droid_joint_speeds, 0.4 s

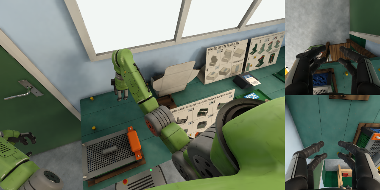R joints -13 4 70 47 121 162 -56, 531 -38 1004, -1 20 -98, -100 -5 0, 35, tips 19 -29 146, 18 22 146, -18 22 146, -18 -23 146. L joints 38 -16 86 46 114 155 -115, 406 455 966, 0 0 -100, 98 -19 0, 34, tips 19 25 147, 18 -25 147, -18 -25 147, -18 25 147. Torso joints 721. Base. Head -20 53. Camera 102 -24 1559, 56 -21 -80, -34 -94 0

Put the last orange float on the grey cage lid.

[0.37, 0.60, -0.31, -0.48, -0.01, -0.24, -0.32, 0.71, 0.000, 0.003, 0.001, 0.000, 0.001, -0.001, 0.000, 0.000, -0.001, 0.000, 0.001, -0.001, 0.00, 0.00, 0.00, 0.00, 0.00, 0.00, 0.00, 0.73, 0.000, 0.000, 0.000, 0.000, 0.000, 0.000, 0.000, 0.000, 0.000, 0.000, 0.000, 0.000, 0.000, 0.000, 0.000, 0.000, 0.00, 0.00]
